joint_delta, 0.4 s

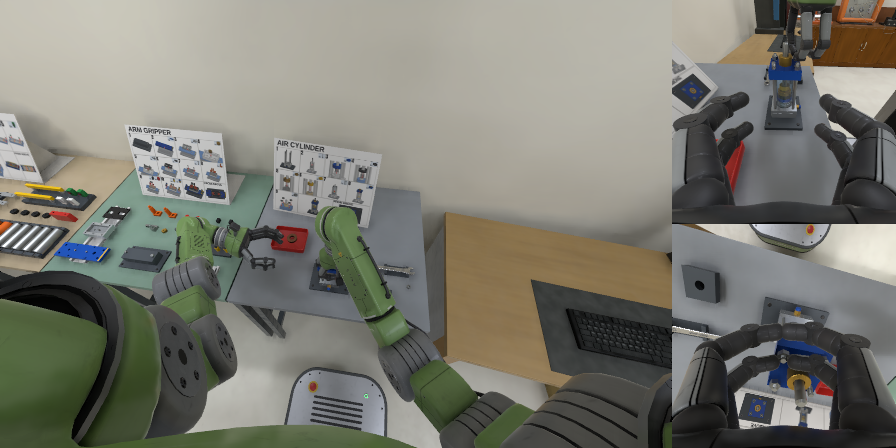R joints -37 -1 37 78 115 153 47, 418 55 150, 0 -1 -100, -25 97 -1, 0, tips 18 -7 130, 18 5 130, -18 11 131, -18 -13 130. L joints 39 18 40 12 134 -165 41, 461 259 160, 0 -97 -26, -100 0 0, 72, tips 18 44 147, 18 -44 147, -18 -43 147, -18 44 146. Torso joints 822. Base. Camera 106 12 839, 58 8 -81, 14 -99 0

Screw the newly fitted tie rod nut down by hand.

R500500500499502499497515t500491501i500511500m500505500r500497500 L500500500500500500500499t500500500i500500500m500500500r500500501 B500500500
